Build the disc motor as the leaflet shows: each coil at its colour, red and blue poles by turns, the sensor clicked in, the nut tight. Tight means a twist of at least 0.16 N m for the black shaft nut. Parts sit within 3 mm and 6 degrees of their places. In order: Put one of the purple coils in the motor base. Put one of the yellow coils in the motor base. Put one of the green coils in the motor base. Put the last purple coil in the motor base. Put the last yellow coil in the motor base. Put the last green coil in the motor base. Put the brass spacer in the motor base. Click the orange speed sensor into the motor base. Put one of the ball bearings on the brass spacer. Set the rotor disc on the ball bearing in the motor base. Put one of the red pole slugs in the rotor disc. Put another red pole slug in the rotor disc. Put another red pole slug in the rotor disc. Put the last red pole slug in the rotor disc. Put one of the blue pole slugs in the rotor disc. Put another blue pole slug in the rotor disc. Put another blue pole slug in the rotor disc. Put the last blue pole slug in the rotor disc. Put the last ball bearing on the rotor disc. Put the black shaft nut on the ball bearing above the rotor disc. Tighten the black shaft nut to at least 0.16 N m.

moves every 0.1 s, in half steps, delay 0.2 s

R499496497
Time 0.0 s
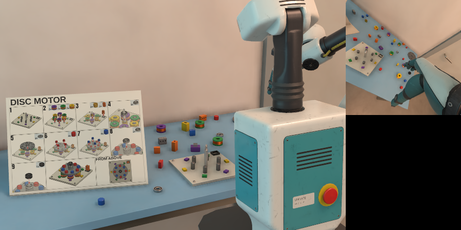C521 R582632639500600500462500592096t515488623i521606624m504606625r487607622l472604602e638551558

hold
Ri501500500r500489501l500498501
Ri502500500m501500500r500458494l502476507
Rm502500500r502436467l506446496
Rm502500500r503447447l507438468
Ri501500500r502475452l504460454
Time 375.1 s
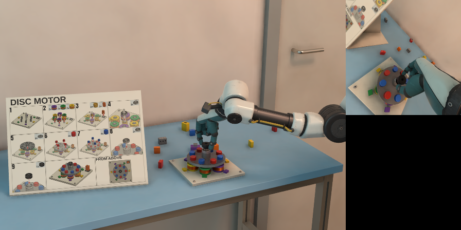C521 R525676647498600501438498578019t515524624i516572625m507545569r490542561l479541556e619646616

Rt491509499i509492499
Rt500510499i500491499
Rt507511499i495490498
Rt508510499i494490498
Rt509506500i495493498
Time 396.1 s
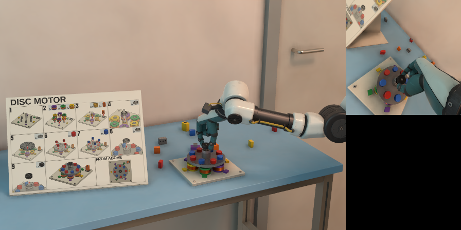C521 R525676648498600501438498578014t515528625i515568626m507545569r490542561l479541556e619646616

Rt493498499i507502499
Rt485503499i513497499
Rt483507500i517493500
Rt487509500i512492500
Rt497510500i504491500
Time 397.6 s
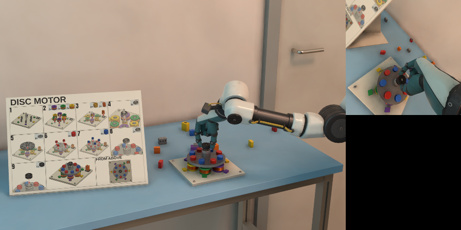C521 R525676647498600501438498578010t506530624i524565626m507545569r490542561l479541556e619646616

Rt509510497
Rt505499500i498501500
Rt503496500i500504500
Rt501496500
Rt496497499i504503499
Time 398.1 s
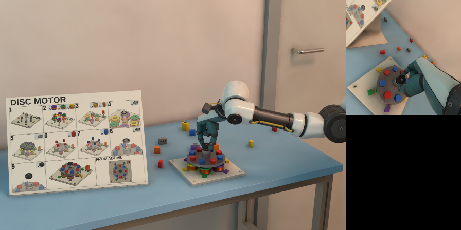C521 R525676648498600501438498578015t515527625i514569626m507545569r490542561l479541556e619646616

Rt488501500i511499500
Rt483506500i516495500
Rt484508500i515492500
Rt492509499i507491499
Rt501510499i498490498
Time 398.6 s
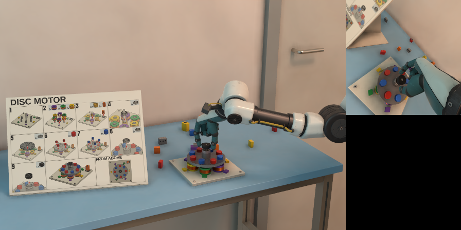C521 R525676647498600501438498578016t503526625i528569626m507545569r490542561l479541556e619646616

Rt508511499i494489498
Rt509507500i494492498
Rt509506500
Rt509505500i494494498
Rt510505499i494494498
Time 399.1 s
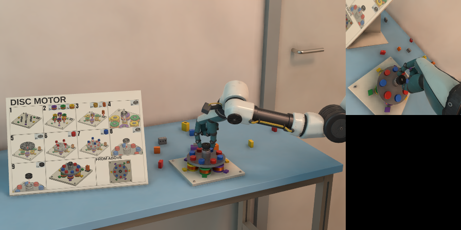C521 R525676647498600501438498578004t500535624i530561625m507545569r490542561l479541556e619646616

Rt511505498i492494497
Rt512506498i492494497
Rt512507497i492493497
Rt512509497i494492497
Rt510510497i496491498
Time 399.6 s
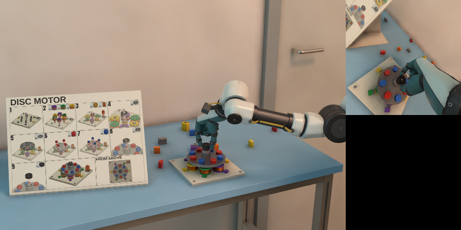C521 R525676647498600501438498578011t507529624i521566626m507545569r490542561l479541556e619646616

Rt505500500i497500500
Rt503497500i498503500
Rt502496500i499504500
Rt498497500i501503500
Rt491499500i508501500
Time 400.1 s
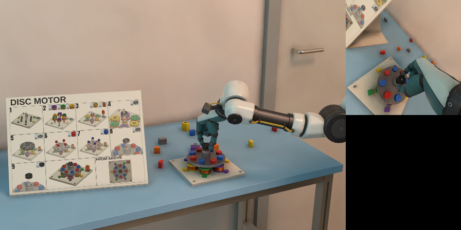C521 R525676647498600501438498578016t516526624i515570626m507545569r490542561l479541556e619646616

Rt484504500i514496500
Rt483508500i516492500
Rt489509500i511491500
Rt498510499i502491499
Rt506511499i496490498
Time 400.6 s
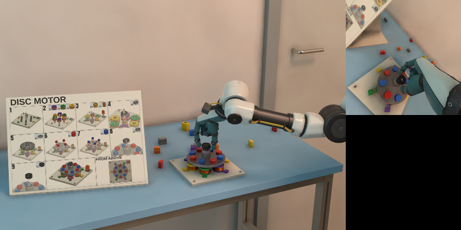C521 R525676647498600501438498578012t499528625i530567626m507545569r490542561l479541556e619646616

Rt508510499i493490498
Rt509506500i495493498
Rt509505500i494494498
R502498499t510504499i494494497
Rt511505498i493494497
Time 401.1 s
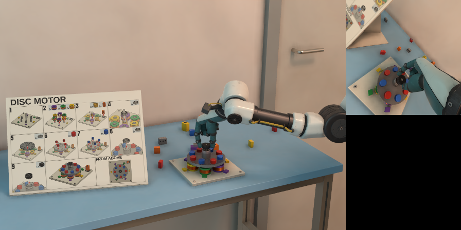C521 R525676647498600501438498578004t500535624i529561626m507545569r490542561l479541556e619646616

Rt513506498i493494497
Rt513507498i492493498
Rt513508498i493492498
Rt511510497i495491498
hold
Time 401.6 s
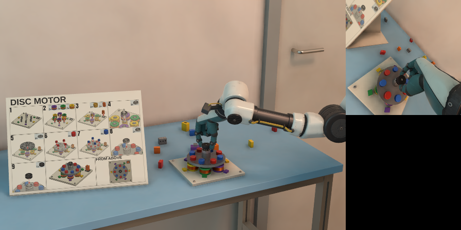C521 R525676648498600501438498578012t509529625i520567626m507545569r490542561l479541556e619646616

Rt504499499i498501499
Rt502496500i498504500
Rt501496500i499505500
Rt494498500i505503500
Rt486502500i512498500
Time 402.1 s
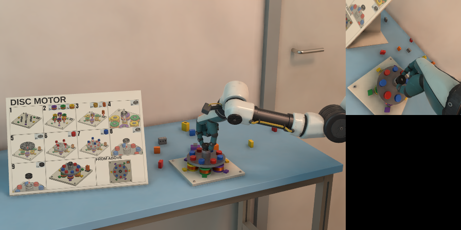C521 R525677648498600501438498578017t516525624i515570626m507545569r490542561l479541556e619646616

Rt482506500i516493500
Rt486509500i513491500
Rt495509499i506491499
Rt504511499i498490498
Rt508511499i494490498
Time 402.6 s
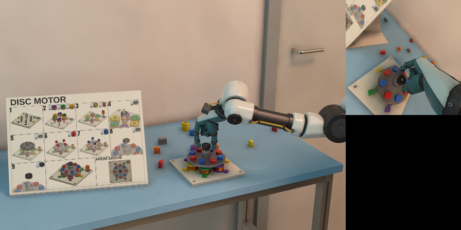C521 R525676647498600501438498578010t497530625i532565626m507545569r490542561l479541556e619646616

Rt509506500
Rt509505500i495494498
Rt510505499i495494497
Rt510505498i493495497
Rt511505498i492495497
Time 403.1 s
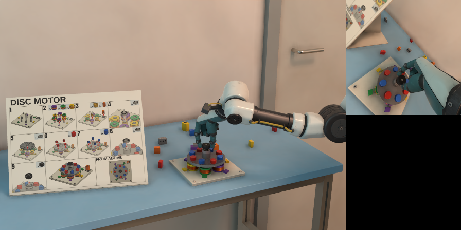C521 R525676647498600501438498578005t501534624i529561626m507545569r490542561l479541556e619646616

Rt513506498i492494498
Rt512508498i492493498
Rt512509498i494492498
Rt510510497
Rt505500499i497500500
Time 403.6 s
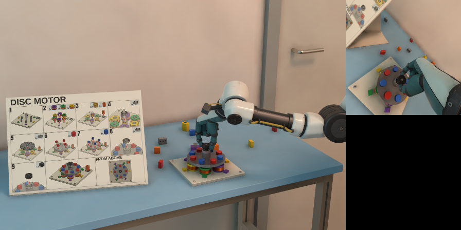C521 R525677648498600501438498578013t510528625i518567626m507545569r490542561l479541556e619646616

Rt503497499i498503500
Rt502496500i499505500
Rt497497500i502503500
Rt489500500i510500500
Rt483505500i516495500
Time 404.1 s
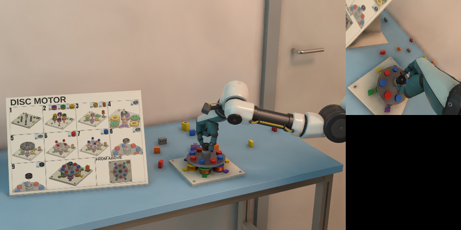C521 R525676647498600501438498578019t517524624i514571626m507545569r490542561l479541556e619646616

Rt483508500i516492500
Rt491509500i509492499
Rt500510500i500491499
Rt507511499i494489498
Rt509510499i494490498
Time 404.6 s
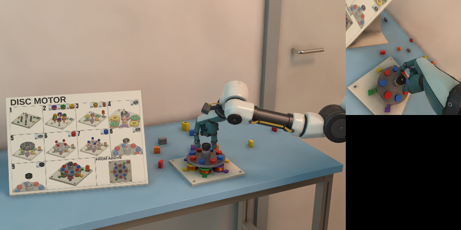C521 R525676647498600501438498578008t497531624i533564626m507545569r490542561l479541556e619646616

Rt509506499i495493498
Ri495494498
Rt511505499i494495497
Rt511505498i493495497
Rt512506498i492494497
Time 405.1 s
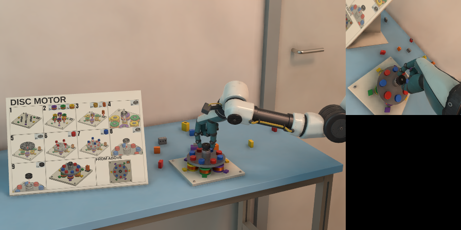C521 R525676648498600501438498578005t501533624i528562626m507545569r490542561l479541556e619646616

Rt512507498i492493498
Rt512508498i493492498
Rt511510497i495491498
hold
Rt504498500i498502500
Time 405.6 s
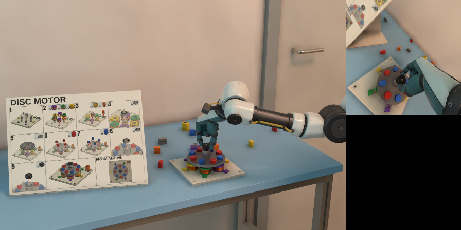C521 R525677648498600501438498578013t512528625i517567626m507545569r490542561l479541556e619646616

Rt502496500i499505500
Rt499496500i500505500
Rt492498500i506502500
Rt485503500i514497500
Rt483507500i517493500
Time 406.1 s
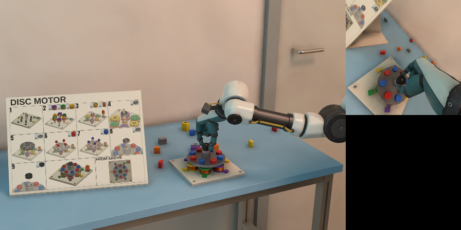C521 R525676647498600501438498578019t516524625i515572626m507545569r490542561l479541556e619646616

Rt487509499i512491499
Rt496510499i503491499
Rt504511499i496490498
Rt509511499i494490498
Rt509506500i495493498
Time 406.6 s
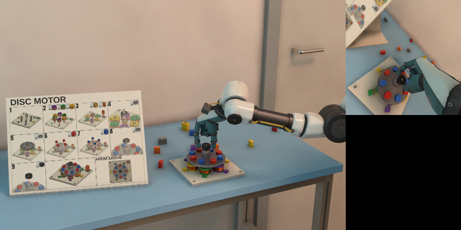C521 R525676647498600501438498578005t498534624i531562625m507545569r490542561l479541556e619646616

Rt509504500
Rt510503500i495494498
Rt510504499i493494498
Rt511504498i492494497
Rt512505498i492494497
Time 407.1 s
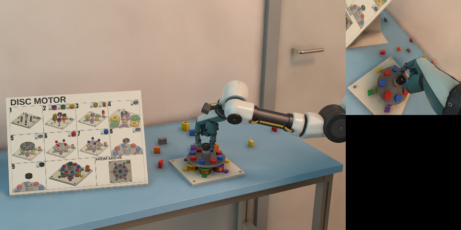C521 R525676648498600501438498578005t502534624i528563626m507545569r490542561l479541556e619646616

Rt513507497i493492497
Rt511509497i494491497
Rt509510497i496490498
Rt504499500i497501500
Rt503496500i499504500
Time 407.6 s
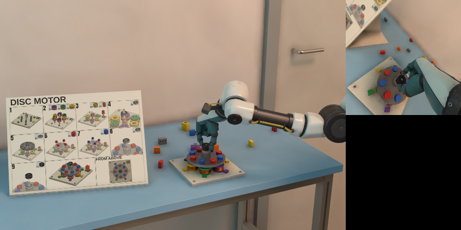C521 R525677648499600501438498578013t513528624i516567625m507545569r490542561l479541556e619646616

Rt501496500i499504500
Rt496497500i504503500
Rt488501500i511499500
Rt482506500i516495500
Rt484508500i515492500
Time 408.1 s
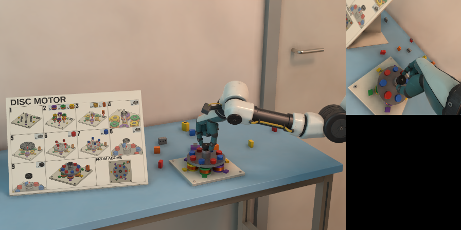C521 R525677647498600501438498578020t514524624i516572626m507545569r490542561l479541556e619646616

Rt492509499i507491499
Rt502510499i499490498
Rt508511499i494489498
Rt510507500
Ri495494498
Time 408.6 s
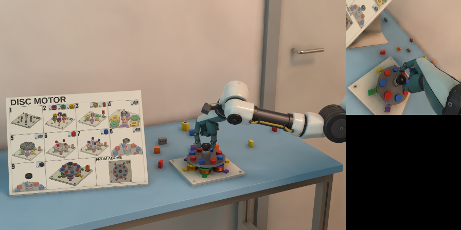C521 R525677647498600501438498578003t499535624i531561625m507545569r490542561l479541556e619646616

Rt509505500i494494498
Rt510505499i493495497
Rt511505498i493494497
R503498498t513506497i493494497
Rt513507498i493493498
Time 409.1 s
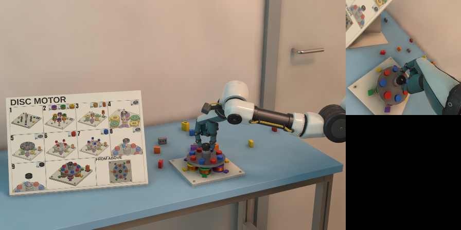C521 R525676647498600501438498578008t502532624i526564626m507545569r490542561l479541556e619646616

Rt512509498i493492498
Rt510510498
Rt506500500i497500500
Rt504497500i499502500
Rt502495500i499504500
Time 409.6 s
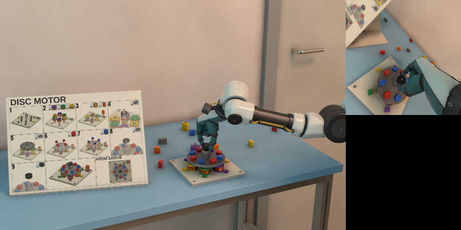C521 R525677648498600501438498578013t514528625i515568626m507545569r490542561l479541556e619646616

Rt499497499i501503499
Rt491499499i508501499
R502496499t484504500i515496500
Rt482508500i516493500
Rt488509500i510491500
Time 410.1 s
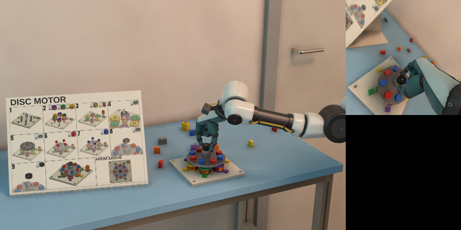C521 R525677647498600501438499578019t512524624i519571625m507545569r490542561l479541556e619646616

Rt498510499i502491499
Rt506511499i495490498
Rt509510499i494490498
Rt509505500i495493498
Rt509505500i495494498
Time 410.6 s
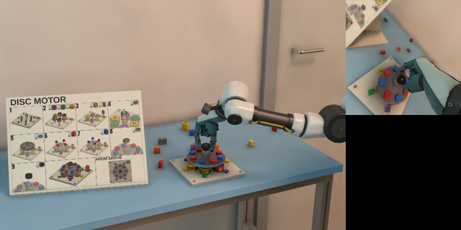C521 R525677647498600501438499578003t499535624i530561625m507545569r490542561l479541556e619646616

Rt510504499i494494498
Rt511505499i493494498
Rt512506498i493494497
Rt512507498i492493497
Rt512508497i493492497
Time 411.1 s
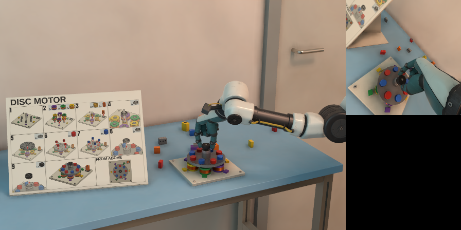C521 R525677647498600501438498578009t504531624i525564626m507545569r490542561l479541556e619646616

Rt511509497i494491498
Rt509510497
Rt505499500i498502500
Rt502496500i499504500
Rt500496500i499504500
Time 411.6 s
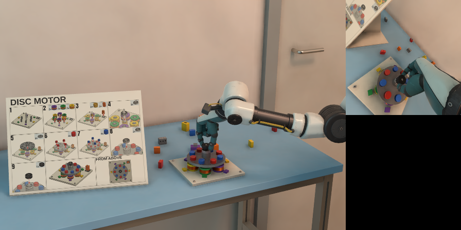C521 R525677648498600501438498578014t515528624i515568626m507545569r490542561l479541556e619646616

Rt494497500i505502500
Rt486502500i512498500
Rt482506500i517494500
Rt486509500i514492500
Rt495509499i506491499
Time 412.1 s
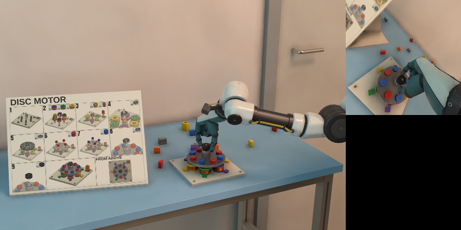C521 R525677647498600501438498578018t507525625i523570626m507545569r490542561l479541556e619646616

Rt504511499i498490498
Rt508511499i493489498
Rt509506500i494493498
hold
Rt510505499i495494497
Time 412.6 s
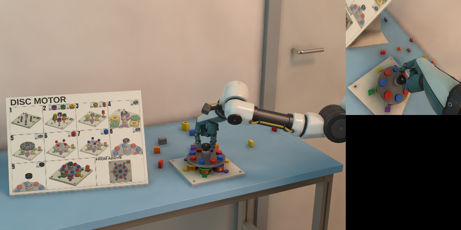C521 R525677647498600501438498578003t500535624i530561626m507545569r490542561l479541556e619646616

Rt511505498i494494497
Rt511506498i492494497
Rt512506498i492494498
Rt512508498i492493498
Rt511509497i493491497
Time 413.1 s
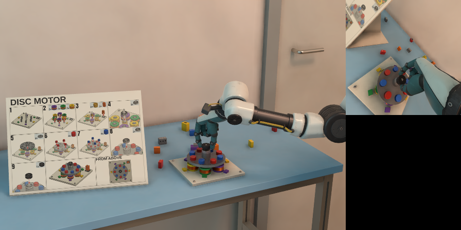C521 R525677647498600501438498578010t506530624i524565626m507545569r490542561l479541556e619646616

Rt510510497i496491498
Rt504500500i497501500
Rt502497500i499503500
Rt501496500i499504500
Rt497497499i502503499
